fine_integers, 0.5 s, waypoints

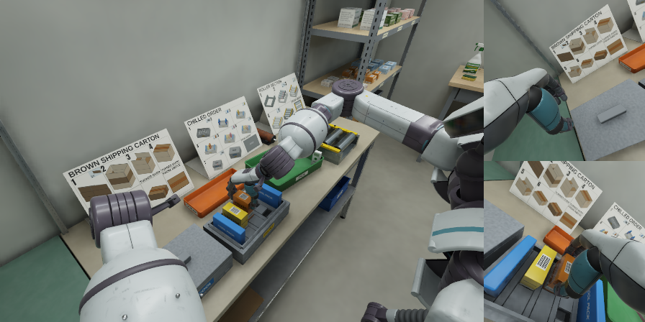R 680 73 976, 0 -1 -100, 100 -2 0, 67, tips 22 14 153, 30 101 154, 6 102 154. L 709 499 1125, 0 0 -100, -100 5 0, 48, tips 21 -24 153, 30 -92 155, 6 -92 155. Base. Camera 271 635 1671, 48 -65 -59, -80 -60 1
68049,7280,97551,22375,21897,-131,6695,2152,1416,15322,2987,10137,15445,593,10165,15419,70861,49859,112478,21606,-22788,-67,4760,2143,-2414,15347,2950,-9196,15471,613,-9232,15461,0,0,0

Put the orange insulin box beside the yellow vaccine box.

68049,7280,95751,22374,21896,-136,5201,2252,4316,14922,2887,8237,15245,593,8965,15219,70835,49913,112603,21608,-22789,-61,4718,2128,-2483,15292,2946,-9218,15474,612,-9141,15395,-1,-14,-2
